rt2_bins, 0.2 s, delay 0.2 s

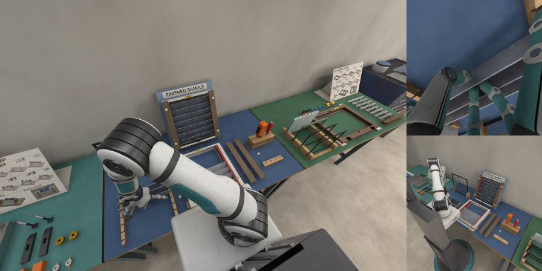R 386 347 49, 17 0 -99, 98 -1 17, 19, tips 0 -17 147, 113 -36 129, 11 14 146, -10 14 147, -113 -36 129. Base. Camera 12 159 922, 59 -26 -76, -40 -92 0

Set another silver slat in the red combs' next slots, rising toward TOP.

0 128 128 127 128 128 128 224 128 128 128 128 128 128 128 128 128 128 128 128 128 128 128 128 128 128
